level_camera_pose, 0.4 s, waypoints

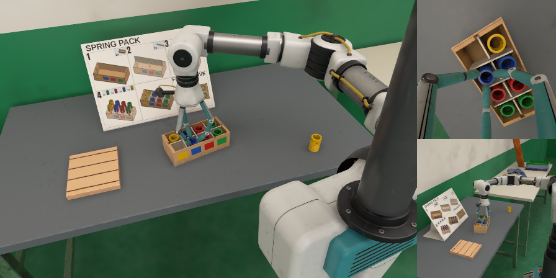R -71 647 725, 0 100 0, 54 0 84, 28, tips 0 -21 199, 18 10 200, -17 10 199. Base. Camera 713, -2 67 74, 100 3 0
R482662431500600500554500584028t500500500i500500500m500500500 B500500500

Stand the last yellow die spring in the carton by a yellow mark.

R483657431500600500554500584035t500496500i503502500m496503500
